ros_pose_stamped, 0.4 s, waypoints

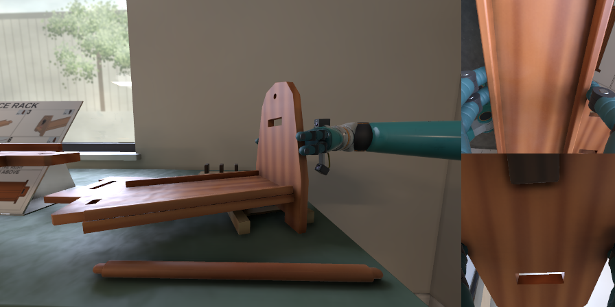R 487 -160 152, -12 99 -5, -99 -12 0, 126, tips 0 -80 142, 12 82 141, -12 77 144. L 475 405 145, 1 0 -100, 99 -13 1, 94, tips 0 56 146, 12 -54 147, -12 -54 147. Base. Head -9 6. Camera 179 -13 160, 98 -15 -10, -15 -99 0
right_pose: {position: {x: 0.4871, y: -0.1595, z: 0.1517}, orientation: {x: -0.543, y: 0.480, z: 0.514, w: 0.459}}
right_gripper: {position: 0.1261}
right_thumb: {thumb_x: 0.0000, thumb_y: -0.0798, thumb_z: 0.1425}
right_index: {index_x: 0.0115, index_y: 0.0824, index_z: 0.1413}
right_middle: {middle_x: -0.0115, middle_y: 0.0774, middle_z: 0.1442}
left_pose: {position: {x: 0.4754, y: 0.4050, z: 0.1453}, orientation: {x: 0.751, y: 0.660, z: 0.003, w: 0.001}}
left_gripper: {position: 0.0937}
left_thumb: {thumb_x: 0.0000, thumb_y: 0.0564, thumb_z: 0.1457}
left_index: {index_x: 0.0115, index_y: -0.0544, index_z: 0.1466}
left_middle: {middle_x: -0.0115, middle_y: -0.0544, middle_z: 0.1467}
base: {forward: 0.0000, left: 0.0000, turn_left: 0.000}
head: {pan: -0.150, tilt: 0.100}

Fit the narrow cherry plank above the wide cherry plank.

right_pose: {position: {x: 0.4876, y: -0.1620, z: 0.1486}, orientation: {x: -0.546, y: 0.482, z: 0.511, w: 0.456}}
right_thumb: {thumb_x: 0.0000, thumb_y: -0.0487, thumb_z: 0.1513}
right_index: {index_x: 0.0115, index_y: 0.0641, index_z: 0.1484}
right_middle: {middle_x: -0.0115, middle_y: 0.0553, middle_z: 0.1507}
left_pose: {position: {x: 0.4654, y: 0.3544, z: 0.1652}, orientation: {x: 0.728, y: 0.685, z: 0.002, w: -0.002}}
left_gripper: {position: 0.0787}
left_thumb: {thumb_x: 0.0000, thumb_y: 0.0258, thumb_z: 0.1438}
left_index: {index_x: 0.0115, index_y: -0.0288, index_z: 0.1455}
left_middle: {middle_x: -0.0115, middle_y: -0.0299, middle_z: 0.1458}
head: {pan: -0.145, tilt: 0.102}
